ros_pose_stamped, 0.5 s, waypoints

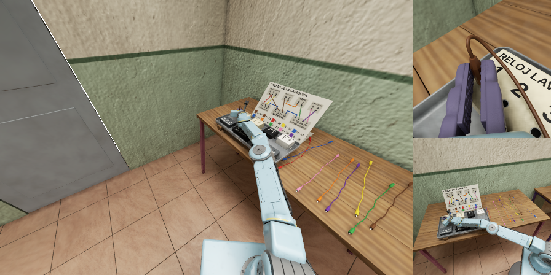R 981 -8 102, 100 0 -10, 0 -100 0, 9. Base. Camera 23 190 620, 76 5 -64, 6 -100 0
pose: {position: {x: 0.9807, y: -0.0076, z: 0.1016}, orientation: {x: -0.741, y: 0.001, z: -0.671, w: 0.003}}
gripper: {position: 0.0089}
base: {forward: 0.0000, left: 0.0000, turn_left: 0.000}

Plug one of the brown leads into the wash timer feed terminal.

pose: {position: {x: 0.9808, y: -0.0075, z: 0.0890}, orientation: {x: -0.745, y: 0.000, z: -0.667, w: 0.002}}
gripper: {position: 0.0003}
